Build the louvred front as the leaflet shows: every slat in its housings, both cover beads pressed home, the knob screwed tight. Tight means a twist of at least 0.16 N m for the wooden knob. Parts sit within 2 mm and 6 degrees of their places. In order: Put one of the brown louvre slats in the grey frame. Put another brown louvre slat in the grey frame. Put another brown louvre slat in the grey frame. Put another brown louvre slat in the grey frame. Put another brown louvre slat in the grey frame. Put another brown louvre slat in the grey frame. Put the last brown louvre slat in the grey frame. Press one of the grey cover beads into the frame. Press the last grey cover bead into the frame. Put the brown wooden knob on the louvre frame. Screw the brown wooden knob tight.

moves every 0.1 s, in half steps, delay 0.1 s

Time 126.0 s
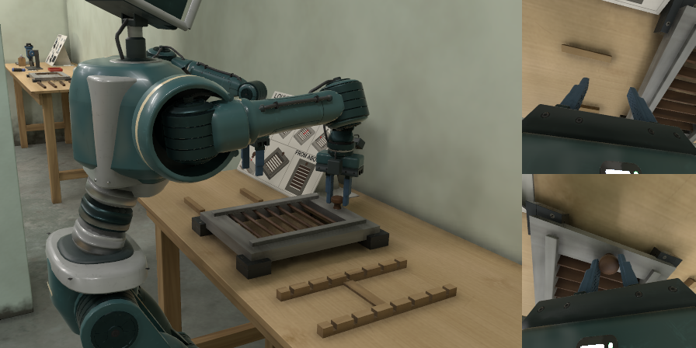C517 R551623584500600500587500451033e541547513 L495613620500600500549500413070e429543652

R500506504500592500500
R500506504500604500500
R500506502500610500500e495490505 L500500502
R500506502500610500500
R500506502500612500500
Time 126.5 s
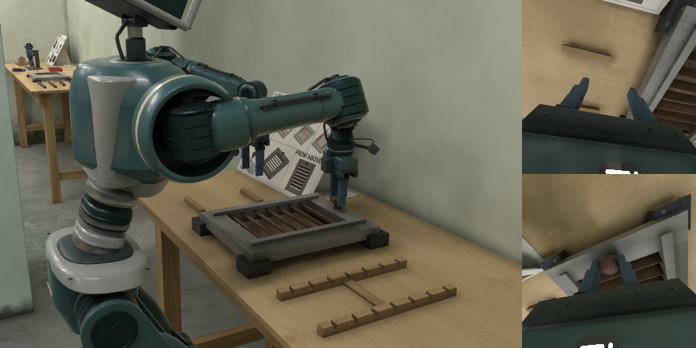C517 R551623585500600500523500403033e541545514 L495613620500600500549500413070e429543652

R500506502500612500500
R500506502500612500500e493486507
R500506502500612500500
R500506502500612500500
R500506502500612500500
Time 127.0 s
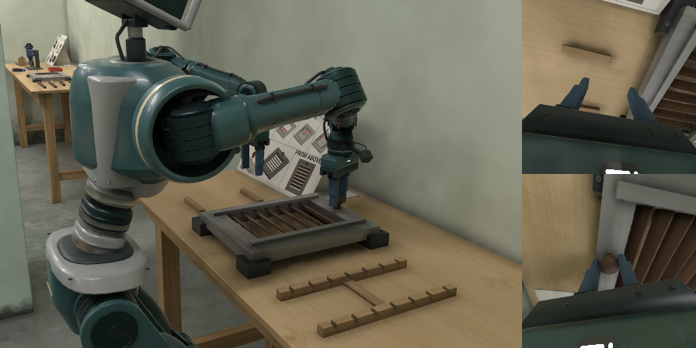C517 R551623585500600500438500422033e540542515 L495613620500600500549500413070e428543652

R500504502500612500500
R500504502500606500500e491486511
R500504502500588500500
R500504502500564500500
R500504502500536500500
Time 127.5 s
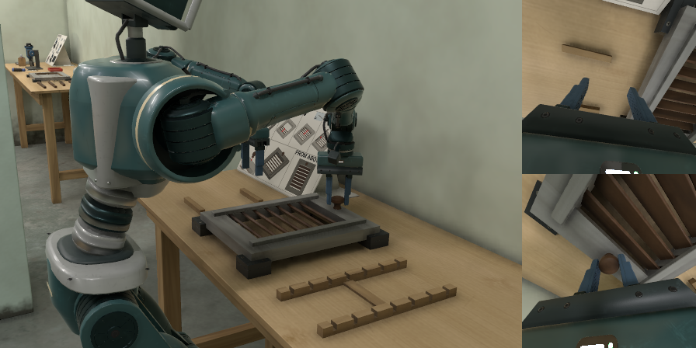C517 R551623585500600500400500508033e538538517 L495613620500600500549500413070e428543652

hold
R500504502502504500500
hold
hold
R500504502500528502500
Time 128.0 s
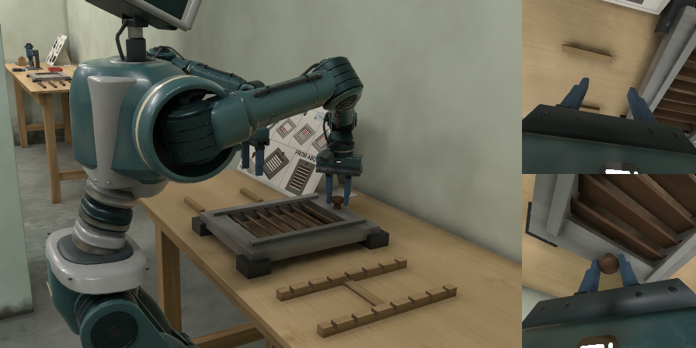C517 R551623585500600501405500530033e538538517 L495613620500600500549500413070e428543652

R500504502500558502500e500504500
R500504502500586500500e504510497
R500506502500602500500
R500506502500608500500e502508498
R500506502500610500500
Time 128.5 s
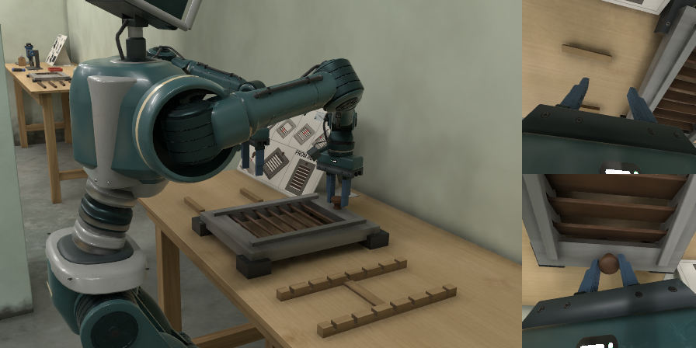C517 R551623585500600500435500576033e538538517 L495613620500600500549500413070e428543652

R500506502502612500500
R500506502500612500500e500504500
R500506502500610502500
R500506502502610502500e502504498
R500506502500612500500e500502500
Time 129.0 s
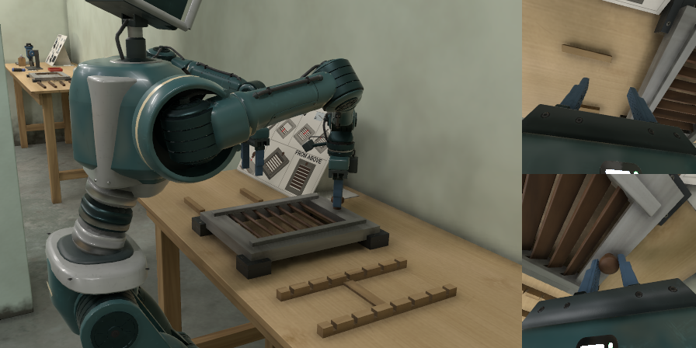C517 R551623585500600500528500596033e538538517 L495613620500600500549500413070e428543652

R500506502500610500500
R500506502500602500500
R500506502500588500500
R500506502502568500500
R500504502500548500500
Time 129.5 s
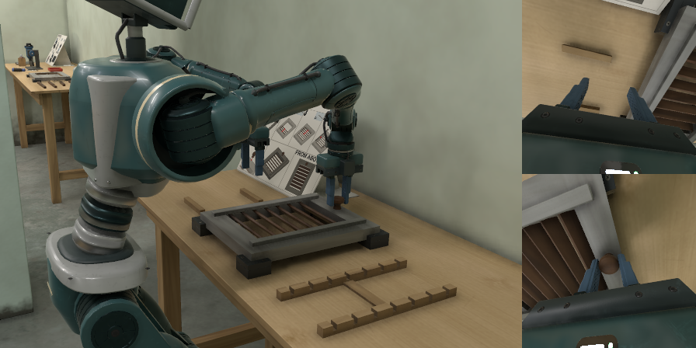C517 R551623584500600500593500536033e537537518 L495613620500600500549500413070e428543652

R500504502500526500500
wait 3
R500502502
R500500502
R500498502
hold
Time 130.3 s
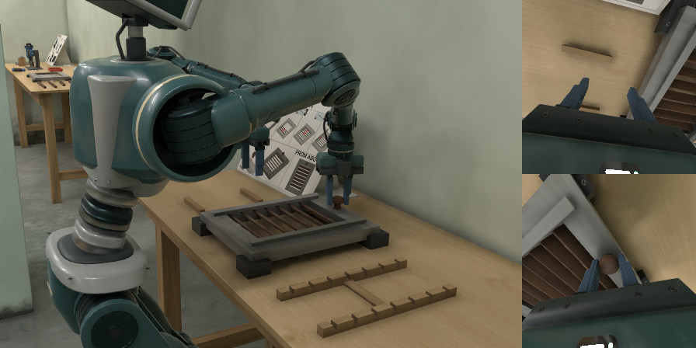C517 R551623584500600500599500514033e536536519 L495613620500600500549500413070e428543652

hold
R500498502500502500514
R500498502500502500511
hold
hold
R500500498500484500500
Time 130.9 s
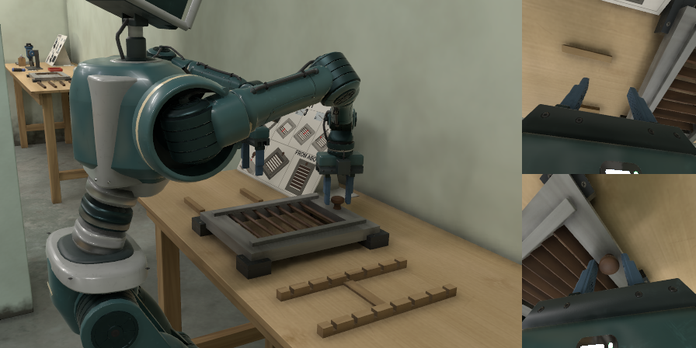C517 R551623585500600500599500514044e536536519 L495613620500600500549500413070e428543652

R500500500500458500500
R500502500500430500500
R500502500500408500500
R500500498500394500500
R500500498500392500500
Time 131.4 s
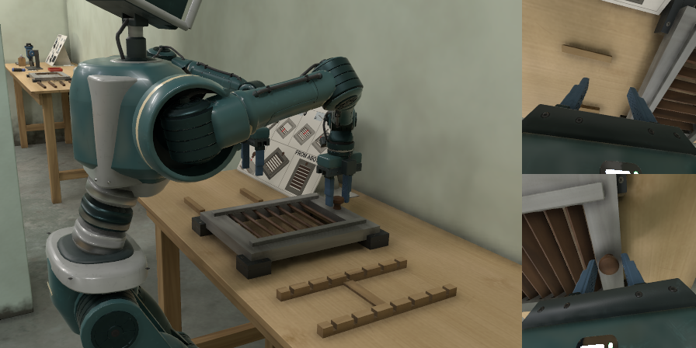C517 R551623585500600500582500557044e537538517 L495613620500600500549500413070e428543652

R500500500500390500500
R500500502500390500500
R500500500502390500500
R500500500502390500500
R500500500500390500500
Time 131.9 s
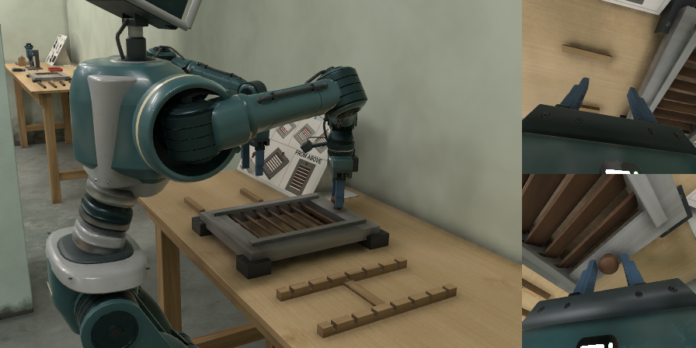C517 R551623585500600500487500599044e540542515 L495613620500600500549500413070e428543652

R500500500500390500500
R500500500500390500500e502508496
R500500498500390498500
R500500500500390498500
R500500500500390500500
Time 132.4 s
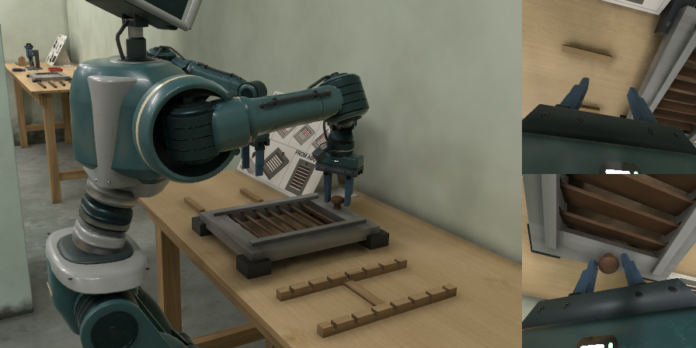C517 R551622585500600500410500543044e541544514 L495613620500600500549500413070e428543652

R500500500500390500500
R500500500500390500500
R500500500500390500500
R500502502500388500500
R500502500500390500500e500502500
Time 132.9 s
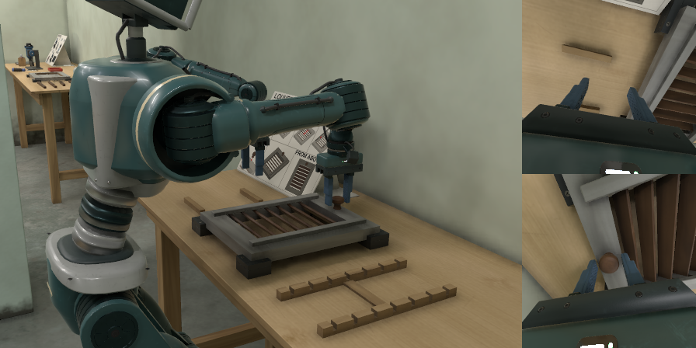C517 R551622585500600500416500446044e542547513 L495613620500600500549500413070e428543652

R500500500500392500500
R500498500500390500500
R500500500500390500500
R502502500500390500500
R500500500500390500500
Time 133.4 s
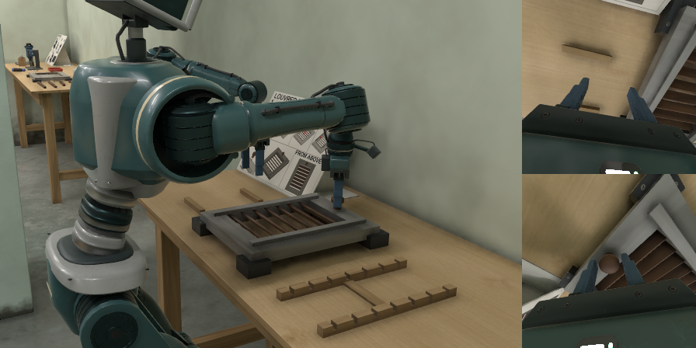C517 R550623585500600500499500400044e542549512 L495613620500600500549500413070e428543652

R500500500500388500500
R500500500500388500500
R502500500500402500500
R502500500500424500500
R500500500500452500500
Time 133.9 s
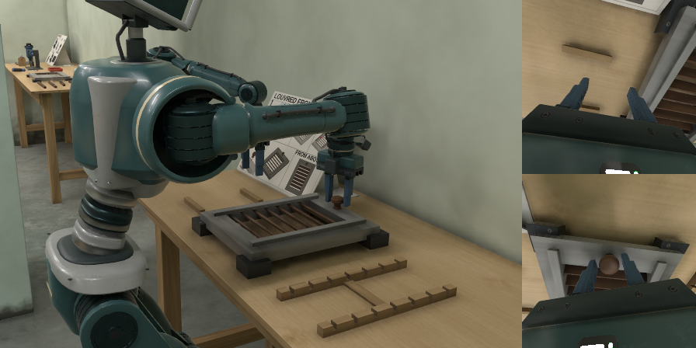C517 R551623585500600500576500435044e542551512 L495613620500600500549500413070e428543652

R498500500500478500500
hold
hold
hold
R500502500500500500460
R500500500500500500460
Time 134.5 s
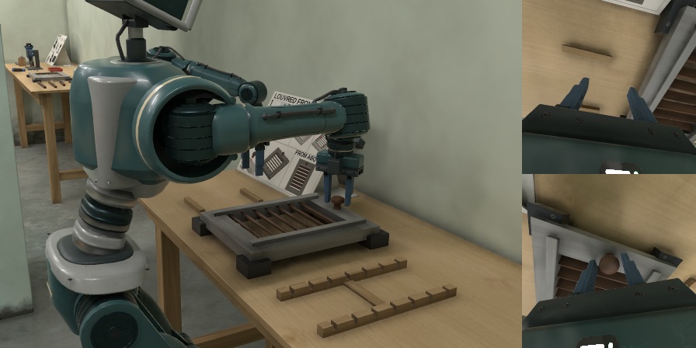C517 R551623585499600500588501453044e543552512 L495613620500600500549500413070e428543652

R500500500500500500462
hold
hold
hold
R500500502500528500500
R500500500500558500500e498488502
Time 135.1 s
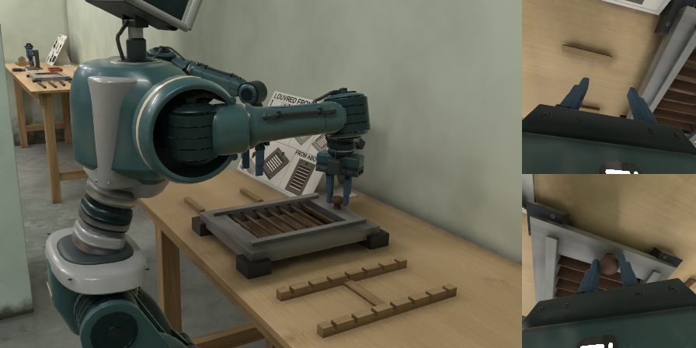C517 R551623585499600500588501452032e543552512 L495613620500600500549500413070e428543652

R500500500500584500500 Le500494500
R500500500500602500500
R500500500500608500500
R498500502500610500500
R498500502500610500500
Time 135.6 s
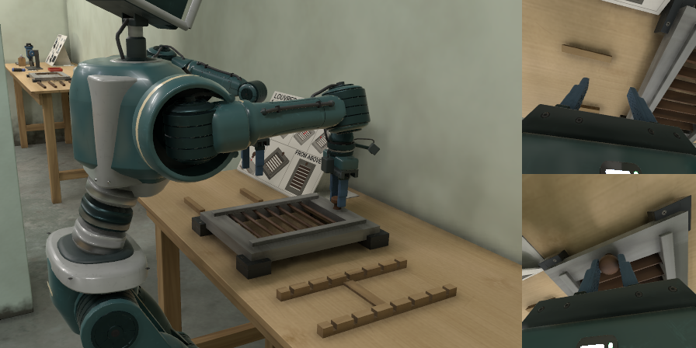C517 R551623585500600500523500403032e542549513 L495613620500600500549500413070e429542652

R498500502500610500500
R498500502500610502500
R498500502500612502500
R498500502500610500500
R498500502500608500500
